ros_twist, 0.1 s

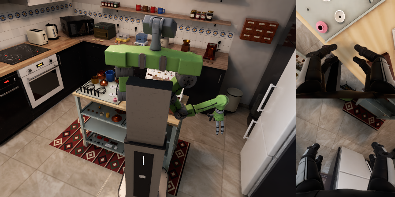R 163 -504 124, 3 -10 -99, 96 27 0, 126, tips 18 -74 147, 18 74 147, -18 74 147, -18 -74 147. L 457 310 129, 0 -8 -100, 68 -73 6, 42, tips 18 29 147, 18 -29 147, -18 -29 147, -18 29 147. Base. Camera -989 -100 1109, 81 10 -58, 17 -98 6

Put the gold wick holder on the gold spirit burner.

right_twist: {linear: {x: 0.000, y: 0.000, z: 0.000}, angular: {x: 0.00, y: 0.00, z: 0.00}}
right_gripper: {position: 0.126}
right_thumb: {thumb_x: 0.000, thumb_y: 0.000, thumb_z: 0.000}
right_index: {index_x: 0.000, index_y: 0.000, index_z: 0.000}
right_middle: {middle_x: 0.000, middle_y: 0.000, middle_z: 0.000}
right_ring: {ring_x: 0.000, ring_y: 0.000, ring_z: 0.000}
left_twist: {linear: {x: -0.040, y: 0.215, z: -0.083}, angular: {x: 0.16, y: 0.03, z: 1.16}}
left_gripper: {position: 0.042}
left_thumb: {thumb_x: 0.000, thumb_y: 0.000, thumb_z: 0.000}
left_index: {index_x: 0.000, index_y: 0.000, index_z: 0.000}
left_middle: {middle_x: 0.000, middle_y: 0.000, middle_z: 0.000}
left_ring: {ring_x: 0.000, ring_y: 0.000, ring_z: 0.000}
cmd_vel: {linear: {x: 0.000, y: 0.000}, angular: {z: 0.00}}
